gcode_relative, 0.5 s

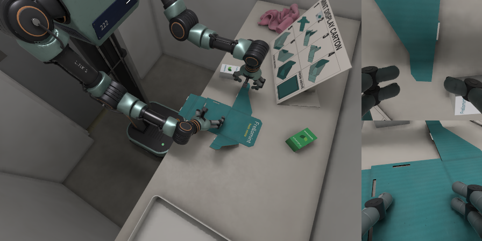R 503 -7 21, 21 80 -56, 98 -19 10, 76, tips 0 -47 146, 12 46 147, -12 46 146. L 582 198 64, 0 20 -98, -100 0 0, 51, tips 0 35 132, 12 -33 133, -12 -33 133. Base. Camera 633 -402 796, -29 35 -89, 87 48 -10

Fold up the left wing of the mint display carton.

T1 G91 G1 X0.0 Y0.3 Z0.0 A0.0 B0.0 C0.0 S75.2
T2 G91 G1 X-0.6 Y12.7 Z-51.8 A-10.9 B0.1 C-0.1 S46.2
T2 M100 (thumb) 0.0 -3.2 -2.8
T2 M100 (index) 0.0 2.0 -1.5
T2 M100 (middle) 0.0 2.4 -2.1
